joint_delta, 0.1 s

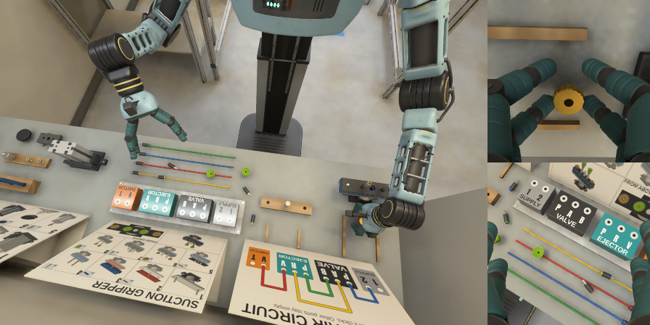R joints -12 35 22 131 59 -83 73, 447 -302 286, 58 34 -74, 50 -87 0, 112, tips 19 -66 131, 19 66 131, -19 66 131, -19 -66 131. L joints 35 28 -35 56 42 -79 9, 527 326 29, -1 0 -100, -100 -1 1, 20, tips 19 18 131, 19 -18 131, -19 -20 131, -19 20 132. Torso joints 832. Base. Camera 649 -21 803, -33 -9 -94, -16 99 -4

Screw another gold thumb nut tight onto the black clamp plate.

Rt500500500i500500500m500500500r500500500 L502488497469495523490501t500500500i500500500m500511496r500489496 B500500500
